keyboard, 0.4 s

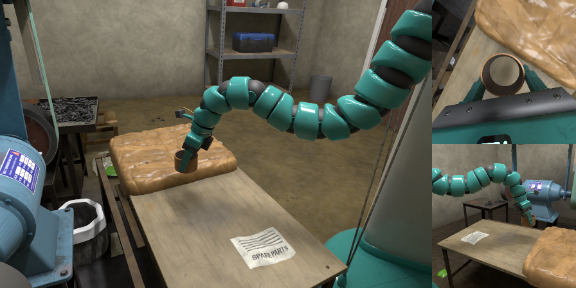R -70 466 780, -33 94 9, 29 0 96, 74. Camera 598, 2 46 89, 100 -5 0

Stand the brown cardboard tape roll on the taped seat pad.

> d5 f1 w92 e9 x2
